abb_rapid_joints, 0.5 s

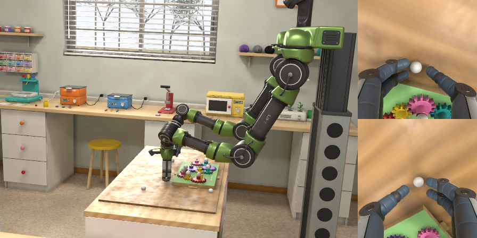R joints 10 20 86 37 -90 116, 615 -246 812, 0 1 -100, -50 -87 -1, 28, tips 0 -23 146, 12 22 146, -12 22 147. L joints -12 19 85 36 -85 118, 590 51 794, 0 0 -100, 24 -97 0, 28, tips 0 23 145, 12 -22 146, -12 -22 146. Torso joints 573. Base. Camera 255 1837 1434, 16 -97 -20, -98 -17 4
T_ROB_R: MoveAbsJ [10.0,20.3,86.1,37.4,-90.1,115.7], vmax, fine, tool0;
T_ROB_R: g_MoveTo 27.7;
T_ROB_R: Set_thumb [0.0,-22.6,145.7];
T_ROB_R: Set_index [11.5,21.9,146.2];
T_ROB_R: Set_middle [-11.5,22.5,146.7];
T_ROB_L: MoveAbsJ [-11.7,19.1,84.8,35.6,-84.8,118.3], vmax, fine, tool0;
T_ROB_L: g_MoveTo 27.5;
T_ROB_L: Set_thumb [0.0,22.9,145.5];
T_ROB_L: Set_index [11.5,-21.8,146.0];
T_ROB_L: Set_middle [-11.5,-21.6,146.2];
Set_torso [572.8];
Set_base [0.0,0.0,0.0];

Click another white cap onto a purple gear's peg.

T_ROB_R: MoveAbsJ [10.0,20.2,86.1,37.4,-90.0,115.7], vmax, fine, tool0;
T_ROB_R: Set_thumb [0.0,-22.5,145.8];
T_ROB_R: Set_index [11.5,22.9,146.1];
T_ROB_R: Set_middle [-11.5,22.4,146.9];
T_ROB_L: MoveAbsJ [-11.7,18.8,84.1,35.6,-84.0,117.8], vmax, fine, tool0;
T_ROB_L: g_MoveTo 25.4;
T_ROB_L: Set_thumb [0.0,20.4,145.5];
T_ROB_L: Set_index [11.5,-19.9,146.0];
T_ROB_L: Set_middle [-11.5,-19.7,146.1];
Set_base [0.1,-0.1,0.0];
